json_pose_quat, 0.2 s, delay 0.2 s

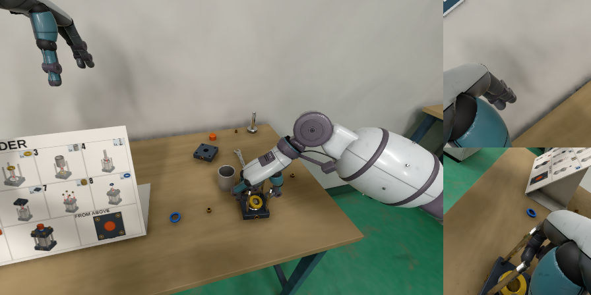R 572 -142 901, 0 1 -100, -4 100 1, 30, tips 25 24 134, 24 95 134, 9 54 94. L 742 306 1233, 0 0 -100, -100 0 0, 119, tips 21 14 152, 30 -130 154, 6 -130 154. Base. Camera 234 -8 1363, 79 -7 -61, -9 -100 0
{"right": {"position": [0.572, -0.142, 0.901], "rotation": [0.002, 0.021, -1.000, -0.003], "gripper": 0.030, "thumb": [0.025, 0.024, 0.134], "index": [0.024, 0.095, 0.134], "middle": [0.009, 0.054, 0.094]}, "left": {"position": [0.742, 0.306, 1.233], "rotation": [0.001, 0.707, -0.707, 0.000], "gripper": 0.119, "thumb": [0.021, 0.014, 0.152], "index": [0.030, -0.130, 0.154], "middle": [0.006, -0.130, 0.154]}, "base": [0.000, 0.000, 0.000]}

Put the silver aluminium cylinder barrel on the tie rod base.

{"right": {"position": [0.572, -0.142, 0.973], "gripper": 0.029, "index": [0.024, 0.092, 0.135]}, "left": {"position": [0.741, 0.306, 1.233]}}
